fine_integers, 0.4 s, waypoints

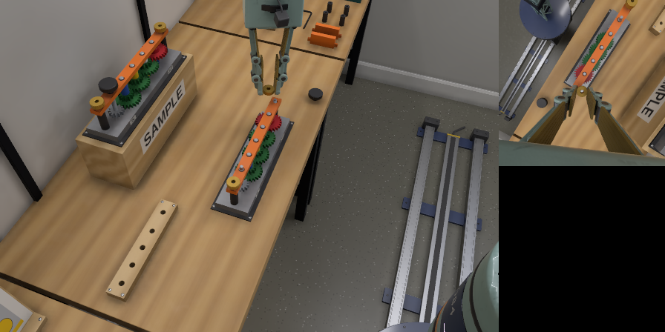R 636 -361 133, -3 10 -99, 91 42 1, 27. Camera 379 448 878, 22 -58 -78, -94 -35 0
63558,-36139,13330,-16412,-25829,-1037,2694

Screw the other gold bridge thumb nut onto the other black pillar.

61959,-36438,12234,-13058,-27514,-687,32
